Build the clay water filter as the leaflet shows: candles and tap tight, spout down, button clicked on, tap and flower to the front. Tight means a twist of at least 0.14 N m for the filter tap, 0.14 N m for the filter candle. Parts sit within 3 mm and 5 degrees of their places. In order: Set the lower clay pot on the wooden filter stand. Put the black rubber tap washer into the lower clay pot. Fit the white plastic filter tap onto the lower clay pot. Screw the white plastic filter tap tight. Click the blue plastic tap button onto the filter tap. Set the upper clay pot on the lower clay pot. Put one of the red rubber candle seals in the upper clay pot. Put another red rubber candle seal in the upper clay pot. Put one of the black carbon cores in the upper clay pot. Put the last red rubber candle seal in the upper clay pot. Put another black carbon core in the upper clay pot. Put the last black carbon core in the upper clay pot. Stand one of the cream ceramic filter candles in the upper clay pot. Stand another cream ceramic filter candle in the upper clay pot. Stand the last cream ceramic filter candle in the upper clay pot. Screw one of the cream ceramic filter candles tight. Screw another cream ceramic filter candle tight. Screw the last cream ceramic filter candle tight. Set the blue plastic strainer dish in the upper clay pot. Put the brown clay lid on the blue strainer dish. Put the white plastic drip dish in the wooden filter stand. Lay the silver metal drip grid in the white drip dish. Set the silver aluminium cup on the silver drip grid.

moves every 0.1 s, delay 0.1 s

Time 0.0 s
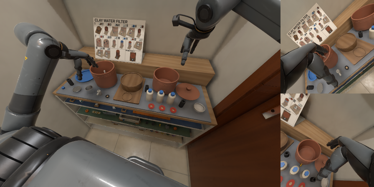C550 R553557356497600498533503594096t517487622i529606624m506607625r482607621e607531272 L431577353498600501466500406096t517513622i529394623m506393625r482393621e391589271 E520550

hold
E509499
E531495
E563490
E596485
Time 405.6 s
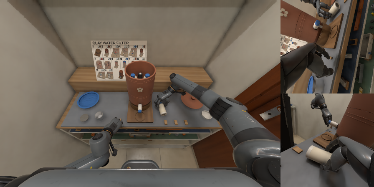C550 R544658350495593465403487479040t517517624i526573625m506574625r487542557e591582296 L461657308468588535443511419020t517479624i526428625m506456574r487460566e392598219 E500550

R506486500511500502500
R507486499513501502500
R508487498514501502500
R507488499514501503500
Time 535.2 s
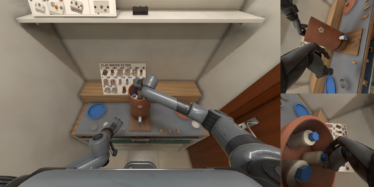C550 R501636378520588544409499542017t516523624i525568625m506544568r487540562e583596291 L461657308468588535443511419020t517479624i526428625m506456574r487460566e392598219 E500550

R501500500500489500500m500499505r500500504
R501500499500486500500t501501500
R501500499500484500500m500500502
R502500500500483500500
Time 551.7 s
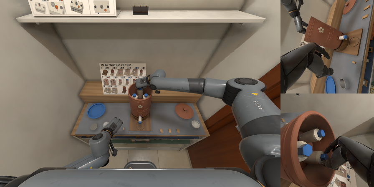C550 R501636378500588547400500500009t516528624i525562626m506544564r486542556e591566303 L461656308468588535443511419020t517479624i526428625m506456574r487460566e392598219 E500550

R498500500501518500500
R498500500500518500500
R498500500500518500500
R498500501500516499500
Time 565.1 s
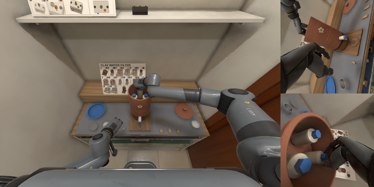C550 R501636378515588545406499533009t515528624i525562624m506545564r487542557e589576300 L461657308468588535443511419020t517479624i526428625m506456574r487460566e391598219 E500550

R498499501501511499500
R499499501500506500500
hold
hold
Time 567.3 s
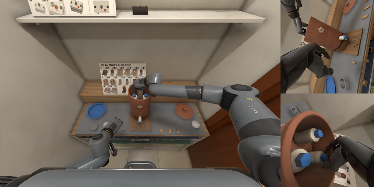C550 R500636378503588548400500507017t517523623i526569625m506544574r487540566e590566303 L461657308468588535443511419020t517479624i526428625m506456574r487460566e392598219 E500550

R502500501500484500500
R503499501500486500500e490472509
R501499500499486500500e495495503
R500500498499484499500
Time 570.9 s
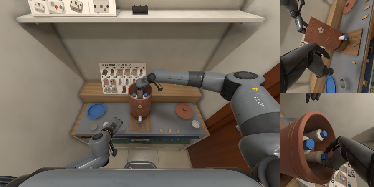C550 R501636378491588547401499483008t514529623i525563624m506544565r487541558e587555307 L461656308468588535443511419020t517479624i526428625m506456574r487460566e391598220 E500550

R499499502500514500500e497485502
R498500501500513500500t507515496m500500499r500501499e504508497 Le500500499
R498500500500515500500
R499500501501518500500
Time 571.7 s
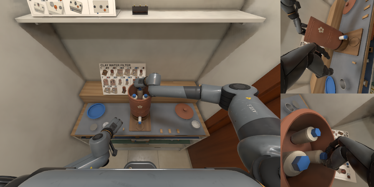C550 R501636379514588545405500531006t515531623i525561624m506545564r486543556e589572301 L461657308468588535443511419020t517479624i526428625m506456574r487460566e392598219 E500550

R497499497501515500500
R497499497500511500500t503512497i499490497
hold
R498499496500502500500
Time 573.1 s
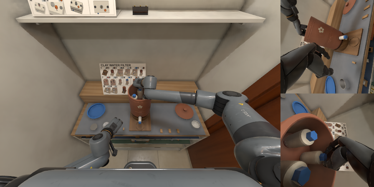C550 R500636378521588543411499546011t512527623i525564624m506545564r486543556e587577301 L461657308468588535443511419020t517479624i526428625m506456574r487460566e392598219 E500550

Rt503497499
hold
R500500499500499500500t503500500
R500500499500496500500
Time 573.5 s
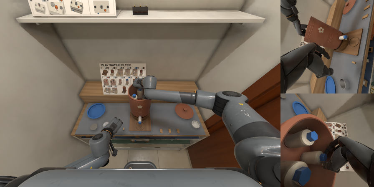C550 R500636378521588543411499545016t514523622i525565624m506545564r486543556e587577301 L461657308468588535443511419020t517479624i526428625m506456574r487460566e392598219 E500550

R500500499500491500500t502502500
R501500499499487500500t501503500
R501500498499484500500t501504500
R500500499500483500500t500504500
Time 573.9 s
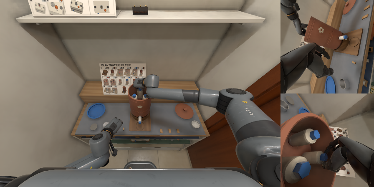C550 R500636378513588546404500528015t515523622i525565624m506545564r486543556e590572302 L461657308468588535443511419020t517479624i526428625m506456574r487460566e392598219 E500550

R500500499500483500500t500504500
R500500499500483500500
R500500499499484500500t500504500
R500499500499486500500e484453514
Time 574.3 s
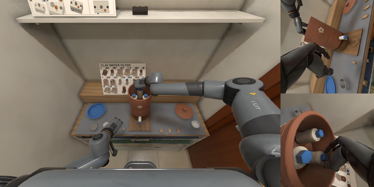C550 R500636377500588548400499502014t514525623i525565624m506545564r486543556e589559305 L461657308468588535443511419020t517479624i526428625m506456574r487460566e391598219 E500550

R502499503500489500500e489473508
R502499502500490499500t500503499e501507499
R501501498499486499500t499500500e504521496
R502500498499483500500t499499500
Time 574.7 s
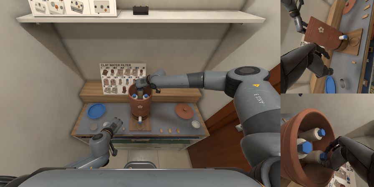C550 R501636378492588547401500484011t514527623i525566624m506545564r486543556e588557306 L461657308468588535443511419020t517479624i526428625m506456574r487460566e392598219 E500550

R501500499500482500500t499498500
R501500500500483500500t500499500
R500500500500487500500t500499500m500500501r500500501
R499500499500491500500
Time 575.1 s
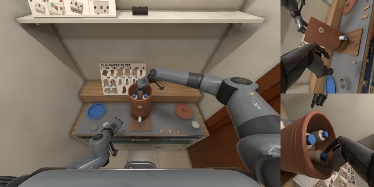C550 R501636378480588544408499460013t513526623i525566624m506545564r486543557e586565305 L461657308468588535443511419020t517479624i526428625m506456574r487460566e392598219 E500550

Rt501499500i500501500m500499503r500499502
hold
R501500500
hold
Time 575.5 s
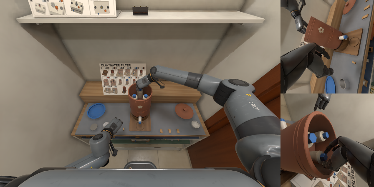C550 R501637378479588543410499457014t514525623i525567624m506544567r487542558e585566306 L461657308468588535443511419020t517479624i526428625m506456574r487460566e392598219 E500550

R500500500500499500500t501499500i500501500m500500503r500499503
Rt502499501i500502501m500500505r500499505
Rt502499501i500502501m500500506r500499506
Ri500502501m500500505r500500505
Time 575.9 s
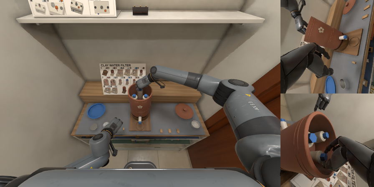C550 R501637378478588543410499456016t516524623i525568625m506543571r487540563e585567306 L461657308468588535443511419020t517479624i526428625m506456574r487460566e392598219 E500550

Rt501499500r500500503
Rm500500502r500500502
hold
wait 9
R501499499
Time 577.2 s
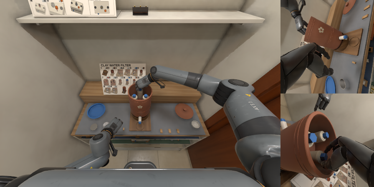C550 R501637378478588543410499456017t517523623i526569625m506543575r487540567e585566306 L461657308468588535443511419020t517479624i526428625m506456574r487460566e392598219 E500550

hold
R501500499
Rt500503500i500497500
Rt500505500i499494500
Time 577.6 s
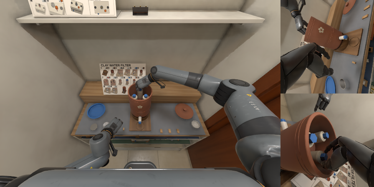C550 R501636378478588543410500456016t517523623i525569625m506543575r487540567e585566305 L461657308468588535443511419020t517479624i526428625m506456574r487460566e392598219 E500550

hold
Rt500504500i499494500
Rt500499500i500498500
Rt501509498i499490497m500500499r500500499
Rt502519494i499481492m500500497r500500497
Rt503526491i498475489
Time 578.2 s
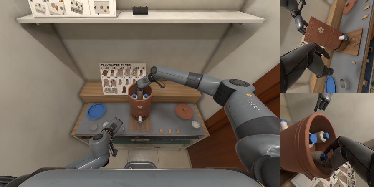C550 R501636378478588543410499456009t517528623i525563625m506543574r487540565e586566305 L461657308468588535443511419020t517479624i526428625m506456574r487460566e392598219 E500550

Rm500500497r500500497
Ri498475489m500500497r500500497
Rm500500497
Rm500500497r500500497
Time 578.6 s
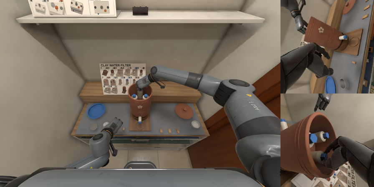C550 R501637378478588543410499456008t516528623i525562625m506544569r487540561e586566305 L461657308468588535443511419020t517479624i526428625m506456574r487460566e392598219 E500550

hold
Rm500500497r500500497
hold
hold
Rm500501498r500501499
hold
hold
Rm500501499r500501499
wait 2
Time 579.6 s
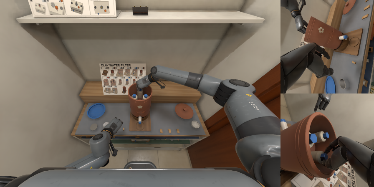C550 R501637378478588543410499456009t516528623i525562625m506545564r487542557e586566305 L461657308468588535443511419020t517479624i526428625m506456574r487460566e392598219 E500550

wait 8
R500499500500503500500
R500499500500507500500
R500499500500508499500
R500499500500507499500e503489502
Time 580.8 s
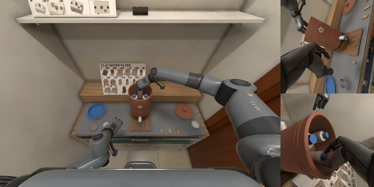C550 R501637378481588544407499463008t515529623i525562625m506545564r487542557e587565305 L461657308468588535443511419020t517479624i526428625m506456574r487460566e392598219 E500550

R500499500500507500500e503489502
R500499500500507500500
Rt506525491r500501500
hold
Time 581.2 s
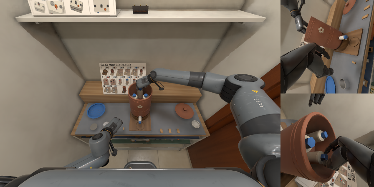C550 R501635377486588545404499472008t514528623i525561624m506545564r487542557e588560306 L461656308468588535443511419020t517479624i526428625m506456574r487460566e392598219 E500550

R500499501501501500500
hold
hold
R500499501501500499500
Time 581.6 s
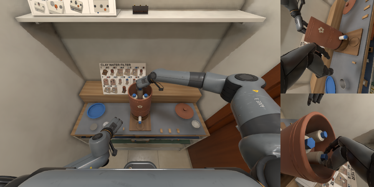C550 R501635377486588545404499472008t514528623i525561624m506545564r486543557e588560306 L461656308468588535443511419020t517479624i526428625m506456574r487460566e392598219 E500550

Rt508526491i498477490
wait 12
Rt509526491
hold
R500499501500503499500
R500499501500507500500
R500500501501509500500
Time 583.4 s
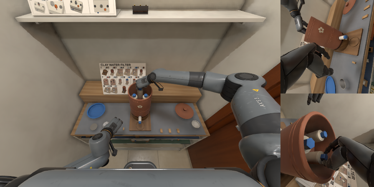C550 R501635377488588546403499476009t515528623i525561624m506545564r486543557e588559306 L461656308468588535443511419020t517479624i526428625m506456574r487460566e392598219 E500550

R500499501501508500500
R501499501500506500500
R501499501
hold
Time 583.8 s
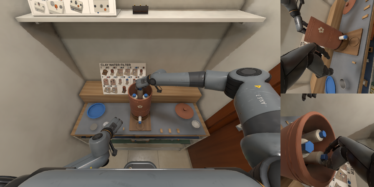C550 R501635377491588546401499484009t513528623i525560624m506545564r486543557e588555306 L461656308468588535443511419020t517479624i526428625m506456574r487460566e392598219 E500550

R501499501
Rt511526490
hold
hold
hold
Rt512527490
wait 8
Rt513527490
hold
hold
hold
hold
hold
hold
hold
Rt509517495i499486495
Rt502503499i500498499
Rt500499500i500501500
Rt500499500i500501500
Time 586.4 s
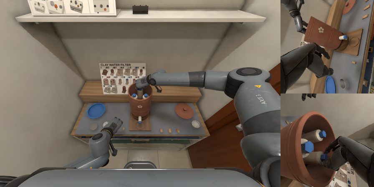C550 R501635377491588547401499484011t514526623i525562624m506545564r486543557e588555306 L461656308468588535443511419020t517479624i526428625m506456574r487460566e392598219 E500550

Rt500498500i500501500
Rt500498500i500502500
Rt501496500i500505500m500499503r500499503
Rt502498500i501506500m500500506r500499505
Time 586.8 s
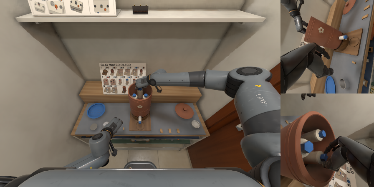C550 R501635378492588547401499485015t514524623i525565625m506545564r486543557e588554307 L461656308468588535443511419020t517479624i526428625m506456574r487460566e392598219 E500550

Rt502499500m500500506r500499505
Rt502501500i500502500m500500506r500499505
Rm500499505r500499504
Rm500499504r500499504
